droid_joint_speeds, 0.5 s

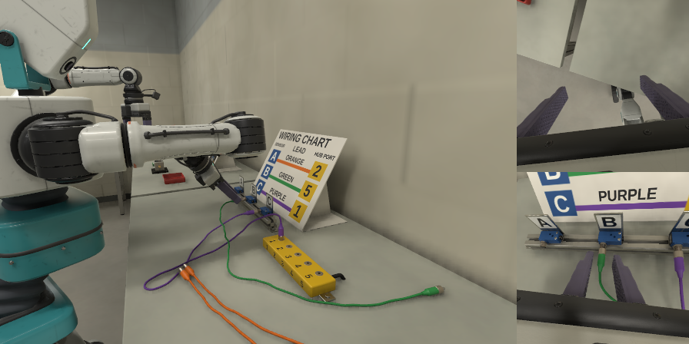R joints 90 26 -100 109 -136 85 122, 563 -99 59, 66 -12 -74, -44 -86 -26, 34. L joints -41 133 57 102 122 -90 45, 428 258 217, 0 0 -100, 0 -100 0, 128. Torso joints 329. Base. Camera -101 -761 363, 75 62 -23, 63 -77 -2

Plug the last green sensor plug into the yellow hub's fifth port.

[0.21, 0.52, 0.04, 0.49, 0.14, 0.14, -0.15, 0.73, 0.00, 0.00, 0.00, 0.00, 0.00, 0.00, 0.00, 0.00, 0.002, 0.000, 0.000, 0.000]
